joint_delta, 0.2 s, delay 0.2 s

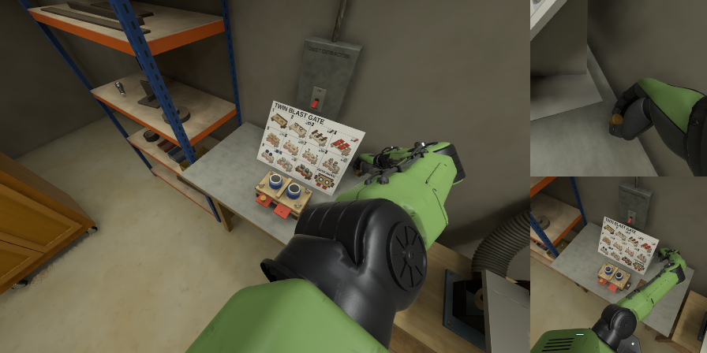R joints -53 71 42 22 108, 129 -774 34, 0 0 -100, 71 -70 0, 18, tips 16 30 125, 23 63 125, 6 63 126, -10 41 57. Torso joints 813. Base. Head -49 52. Camera 100 -58 701, 41 -47 -78, -75 -66 0

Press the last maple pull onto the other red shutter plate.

R499500501499500486t500508498i499497499m500496498r500500500 T547 B500500500
